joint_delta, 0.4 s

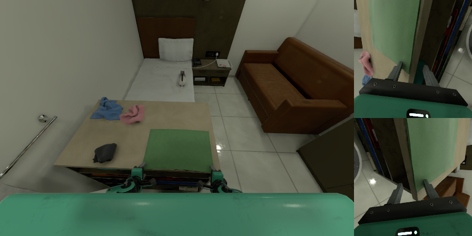R joints 1 50 -71 131 -27 -77 -5, 321 -195 793, 67 -3 -74, 74 -4 67, 57. L joints 5 51 -72 130 -24 -72 -7, 338 192 792, 68 -4 -74, -74 3 -68, 57. Torso joints 720. Base. Head 0 50. Camera 129 0 1507, 64 0 -77, 0 -100 0

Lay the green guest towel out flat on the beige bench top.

R490502495504489497505499 L486504494506487497506499 B500500500
